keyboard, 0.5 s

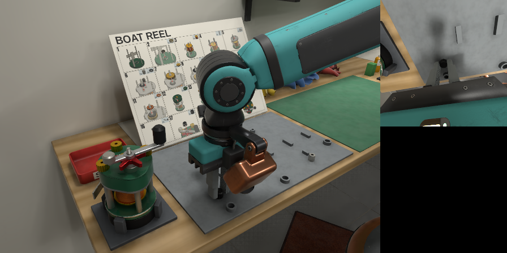R 50 389 439, -1 100 0, 84 0 54, 18. Camera 409, -1 49 87, 100 2 0

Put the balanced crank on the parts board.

> r4 z12
